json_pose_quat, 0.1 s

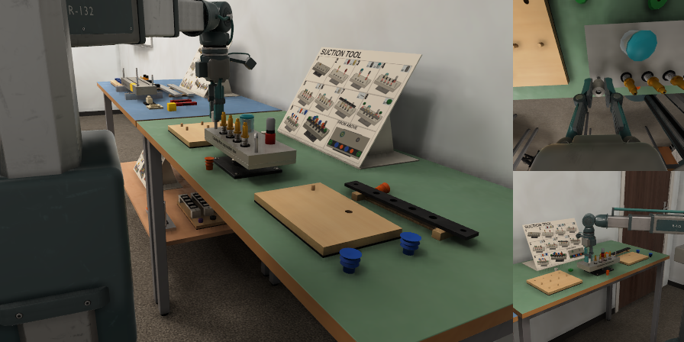R 527 -447 911, -1 -1 -100, -100 -9 1, 19. Base. Camera -490 -168 1109, 89 -34 -32, -35 -94 2
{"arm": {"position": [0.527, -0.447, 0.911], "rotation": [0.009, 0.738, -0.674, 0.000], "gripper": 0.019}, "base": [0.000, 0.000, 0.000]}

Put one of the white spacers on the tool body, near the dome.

{"arm": {"position": [0.527, -0.447, 0.904], "gripper": 0.015}}
